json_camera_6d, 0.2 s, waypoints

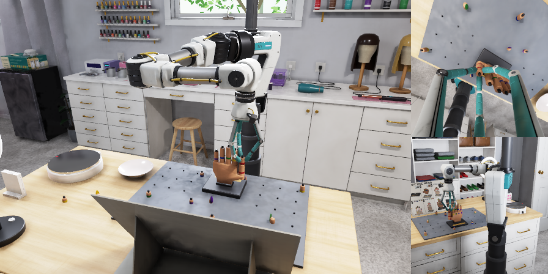R 125 72 1016, 0 92 39, -94 -13 31, 14, tips 0 -13 198, 11 7 199, -12 6 199. Base. Camera 611, -1 -92 -40
{"arm": {"position": [0.125, 0.072, 1.016], "rotation": [-0.334, 0.370, -0.867, -0.942, -0.128, 0.309], "gripper": 0.014, "thumb": [0.000, -0.013, 0.198], "index": [0.011, 0.007, 0.199], "middle": [-0.012, 0.006, 0.199]}, "base": [0.000, 0.000, 0.000]}

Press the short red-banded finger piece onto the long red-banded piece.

{"arm": {"position": [0.125, 0.074, 1.017], "rotation": [-0.334, 0.370, -0.867, -0.942, -0.128, 0.309], "gripper": 0.000, "thumb": [0.000, 0.004, 0.192], "index": [-0.011, -0.006, 0.189], "middle": [0.011, -0.007, 0.189]}, "base": [0.000, 0.000, 0.000]}
